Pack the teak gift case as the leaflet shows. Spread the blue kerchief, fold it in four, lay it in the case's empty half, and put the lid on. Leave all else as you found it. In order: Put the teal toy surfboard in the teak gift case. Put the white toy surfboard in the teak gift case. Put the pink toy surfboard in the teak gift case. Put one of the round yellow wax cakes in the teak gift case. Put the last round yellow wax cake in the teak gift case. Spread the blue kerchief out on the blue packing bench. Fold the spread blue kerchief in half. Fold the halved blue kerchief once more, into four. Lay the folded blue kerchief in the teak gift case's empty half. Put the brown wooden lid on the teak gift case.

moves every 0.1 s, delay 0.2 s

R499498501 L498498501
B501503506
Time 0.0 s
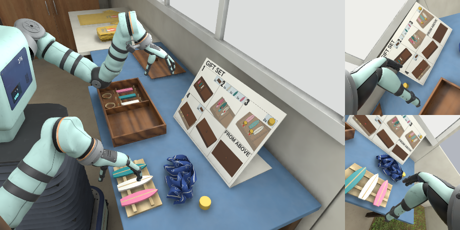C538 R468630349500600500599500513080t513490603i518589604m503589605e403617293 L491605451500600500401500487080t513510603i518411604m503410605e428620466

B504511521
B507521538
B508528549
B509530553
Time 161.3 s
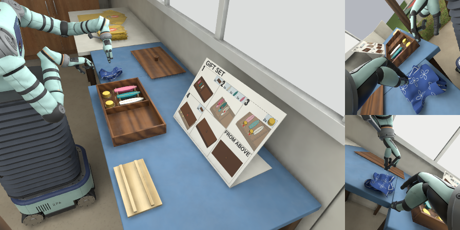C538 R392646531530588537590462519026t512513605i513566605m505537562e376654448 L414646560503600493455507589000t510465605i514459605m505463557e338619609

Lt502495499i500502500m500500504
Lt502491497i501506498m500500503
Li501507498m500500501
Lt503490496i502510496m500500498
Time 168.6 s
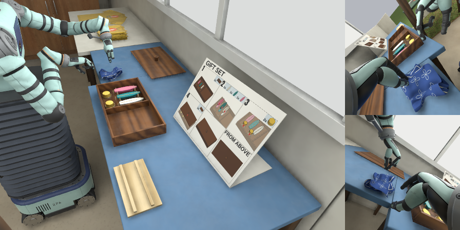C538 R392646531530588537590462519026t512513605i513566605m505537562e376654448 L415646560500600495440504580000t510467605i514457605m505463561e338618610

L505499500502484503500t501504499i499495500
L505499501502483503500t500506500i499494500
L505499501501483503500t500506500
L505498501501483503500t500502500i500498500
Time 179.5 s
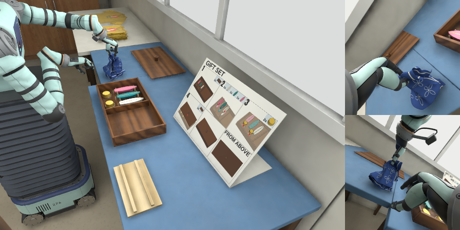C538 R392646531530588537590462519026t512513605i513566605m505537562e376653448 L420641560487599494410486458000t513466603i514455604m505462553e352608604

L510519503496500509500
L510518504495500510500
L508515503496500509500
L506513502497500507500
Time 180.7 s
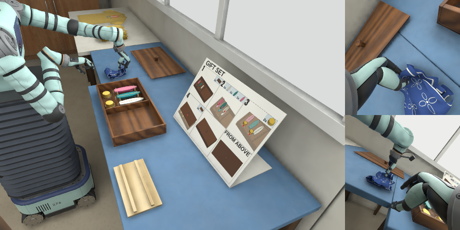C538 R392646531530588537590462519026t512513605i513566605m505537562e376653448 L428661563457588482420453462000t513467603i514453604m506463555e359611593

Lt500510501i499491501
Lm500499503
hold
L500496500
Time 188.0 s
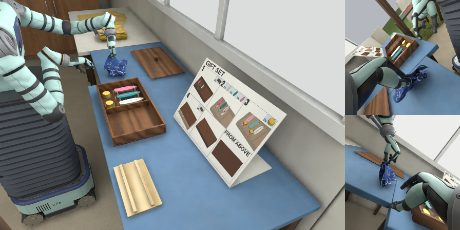C538 R392646531530588537590462519026t512513605i513566605m505537562e376653448 L418642564502600494464507593000t512470606i514458605m506463559e343617606

Lm500500497
hold
Lm500500498
Lm500500498
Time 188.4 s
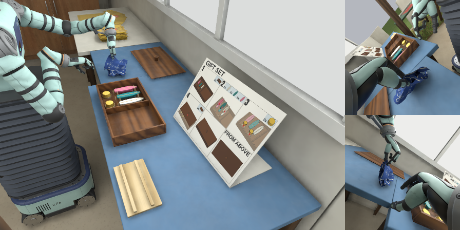C538 R392646531530588537590462519026t512513605i513566605m505537562e376653448 L418642564502600494464507593000t512469606i514458605m506463555e343617606

Lm500500498
hold
Lm500499499
Lm500499499
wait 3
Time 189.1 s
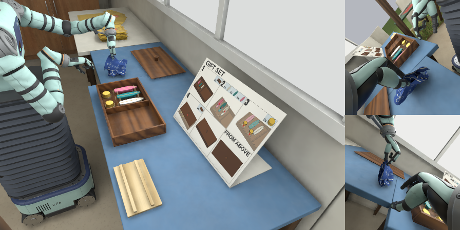C538 R392646531530588537590462519026t512513605i513566605m505537562e376653448 L418642564502600494464507593000t512469606i514458605m506462553e343617606

hold
hold
hold
hold
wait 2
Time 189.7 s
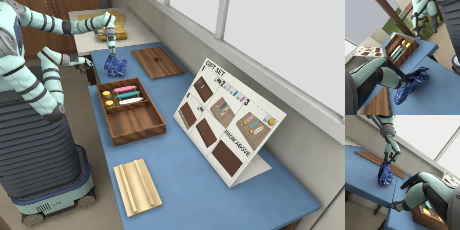C538 R392646531530588537590462519026t512513605i513566605m505537562e376653448 L418642564502600494464507593000t512469606i514458605m506462553e343617606

hold
hold
hold
hold
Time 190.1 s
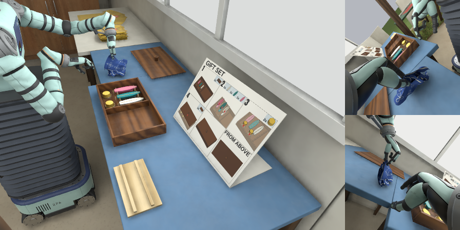C538 R392646531530588537590462519026t512513605i513566605m505537562e376653448 L418642564502600494464507593000t512469606i514458605m506462553e343617606

hold
hold
hold
hold
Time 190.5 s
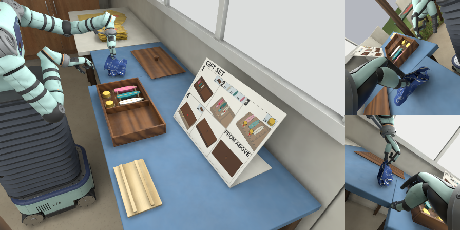C538 R392646531530588537590462519026t512513605i513566605m505537562e376653448 L418642564502600494464507593000t512469606i514458605m506462553e343617606

hold
hold
hold
hold
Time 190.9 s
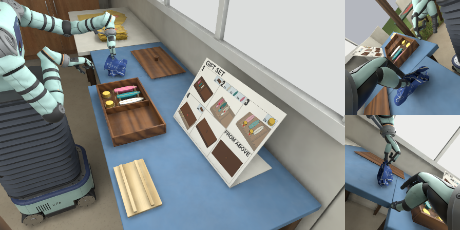C538 R392646531530588537590462519026t512513605i513566605m505537562e376653448 L418642564502600494464507593000t512469606i514458605m506462553e343617606

hold
hold
hold
hold
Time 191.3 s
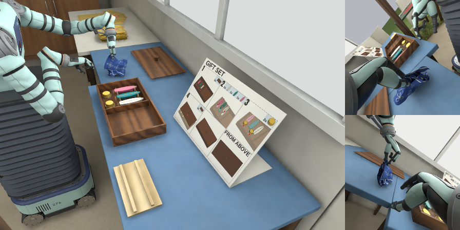C538 R392646531530588537590462519026t512513605i513566605m505537562e376653448 L418642564502600494464507593000t512469606i514458605m506462553e343617606

hold
hold
hold
hold
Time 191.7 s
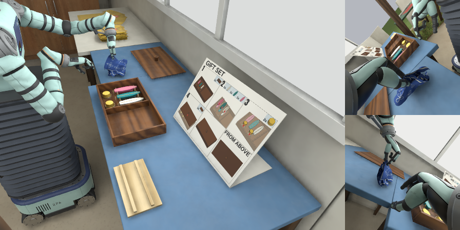C538 R392646531530588537590462519026t512513605i513566605m505537562e376653448 L418642564502600494464507593000t512469606i514458605m506462553e343617606

R509496494498502500500 L501490499
R520492487496503501500 L503482498
R529490481495504502500e508497494 L503478497e509490499
R535489478494505502500e510496494 L503476496e509489499
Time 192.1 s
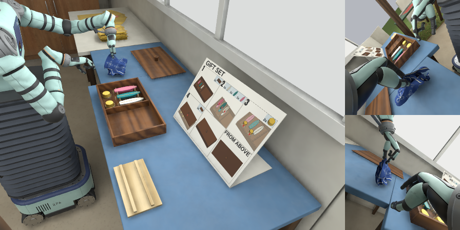C538 R396645528530589533591463518026t512513605i513566605m505537562e377653447 L419639564503600494464507593000t512469606i514458605m506462553e344615607

R537487476493505502500e510496496 L502475494500498501500e508488500
R537487476493505502500e510496498 L500475493501496501500
R537488475493505502500e510495497 L498477491502493501500
R537489473494505502500e512494495 L496477489503491501500
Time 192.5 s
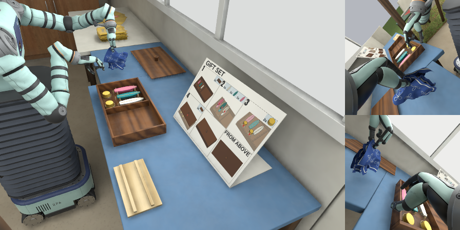C538 R415640517528594521594469514026t512513605i513566605m505537562e381652445 L420627562502600495460505592000t512469606i514458605m506462553e348610607

R536492471495505502500e513493488 L494478488502491501500
R535496469496505501500e514492481 L494480489502492501500
R534497468498505501500e514490476 L496483491502493501500
R533497467498505501500e513489475 L497488493501495501500
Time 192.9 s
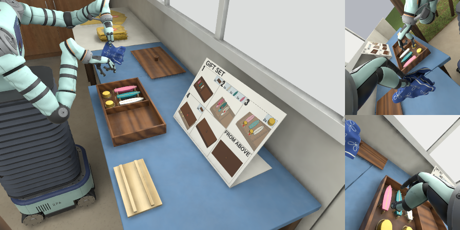C538 R431637504526596512596473510026t512513605i513566605m505537562e386649440 L418619557500600499448501586000t512469606i514458605m506462553e349604609

R532496467497504501500e512488476 L498493496
R531494467498504501500e511487477
R528487467499504501500e511487478 L499499500500500500500
R525481466500503500500
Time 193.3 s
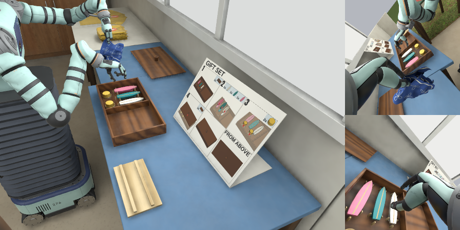C538 R446636489524597508597476504026t512513605i513566605m505537562e391644429 L418617556500600500446500584000t512469606i514458605m506462553e349602610

R522476466501502499500
R519472467502502498500
R518471468
R517473471501502498500 L498498500
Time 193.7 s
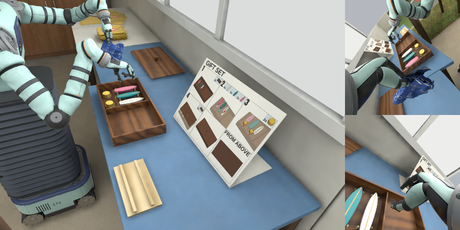C538 R456625475525596510597475501026t512513605i513566605m505537562e395638421 L418617556500600500445500584000t512469606i514458605m506462553e349602610

R513478477
R509484484e505489490
R504491492
hold
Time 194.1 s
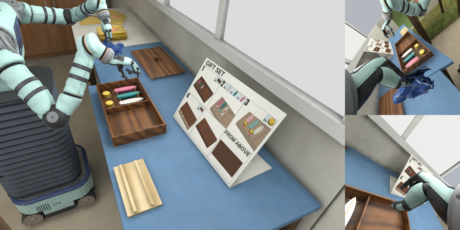C538 R462618466526596510596474499026t512513605i513566605m505537562e398632416 L418617556500600500445500584000t512469606i514458605m506462553e349602610

L499499500
hold
hold
hold
R499498501
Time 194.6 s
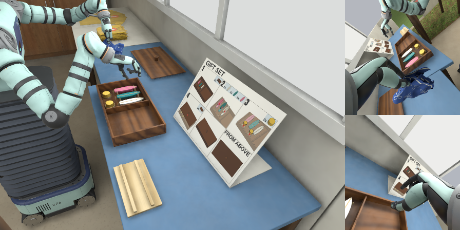C538 R462617465526596510596473499026t512513605i513566605m505537562e398632415 L418617556500600500445500584000t512469606i514458605m506462553e349602609

L498498501
hold
hold
hold
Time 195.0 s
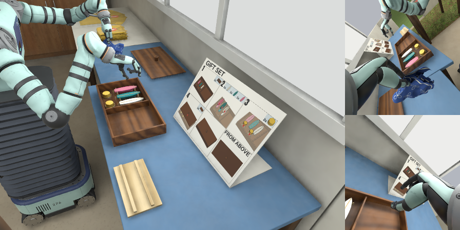C538 R462617466527596510596473499026t512513605i513566605m505537562e398632415 L418617556500600500445500584000t512469606i514458605m506462553e349602610

hold
hold
hold
hold
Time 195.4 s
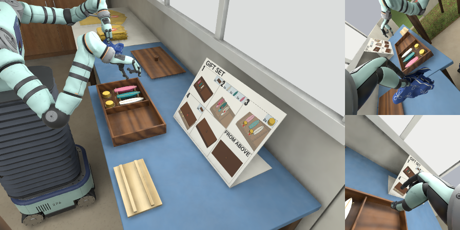C538 R462617466527596510596473499026t512513605i513566605m505537562e398632415 L418617556500600500445500584000t512469606i514458605m506462553e349602610

hold
hold
hold
hold
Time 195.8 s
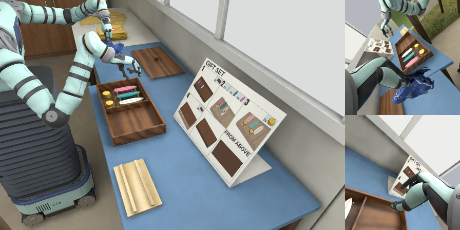C538 R462617466527596510596473499026t512513605i513566605m505537562e398632415 L418617556500600500445500584000t512469606i514458605m506462553e349602610

hold
hold
hold
hold
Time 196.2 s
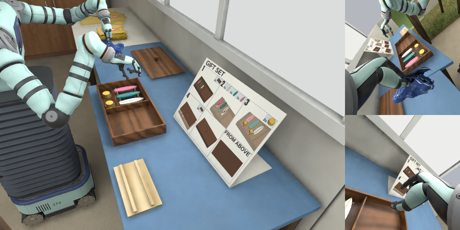C538 R462617466527596510596473499026t512513605i513566605m505537562e398632415 L418617556500600500445500584000t512469606i514458605m506462553e349602610

hold
hold
hold
hold
